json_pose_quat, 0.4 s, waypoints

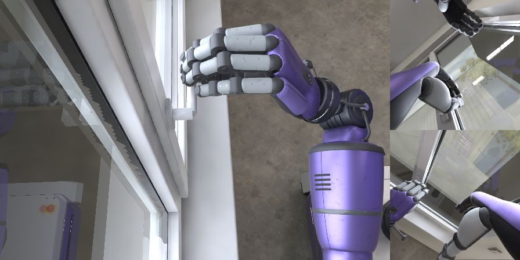R 578 -329 1427, 0 0 -100, 100 0 0, 168, tips 26 -18 216, 37 182 218, 7 183 219, -22 184 213, -49 181 180. L 766 -94 1270, 100 -1 -3, -3 7 -100, 13, tips 27 -55 219, 36 -92 216, 7 -96 216, -22 -100 211, -48 -101 191. Camera 731 325 1842, 5 -45 -89, -100 2 -7
{"right": {"position": [0.578, -0.329, 1.427], "rotation": [0.000, 0.708, 0.706, -0.002], "gripper": 0.168, "thumb": [0.026, -0.018, 0.216], "index": [0.037, 0.182, 0.218], "middle": [0.007, 0.183, 0.219], "ring": [-0.022, 0.184, 0.213], "little": [-0.049, 0.181, 0.180]}, "left": {"position": [0.766, -0.094, 1.270], "rotation": [0.510, -0.486, 0.527, -0.476], "gripper": 0.013, "thumb": [0.027, -0.055, 0.219], "index": [0.036, -0.092, 0.216], "middle": [0.007, -0.096, 0.216], "ring": [-0.022, -0.100, 0.211], "little": [-0.048, -0.101, 0.191]}}

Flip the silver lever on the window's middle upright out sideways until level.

{"right": {"position": [0.577, -0.328, 1.427], "rotation": [0.001, 0.707, 0.707, -0.001]}, "left": {"position": [0.766, -0.092, 1.295], "rotation": [0.501, -0.499, 0.502, -0.497], "gripper": 0.000, "thumb": [0.029, -0.090, 0.208], "index": [0.036, -0.088, 0.214], "little": [-0.048, -0.102, 0.191]}}
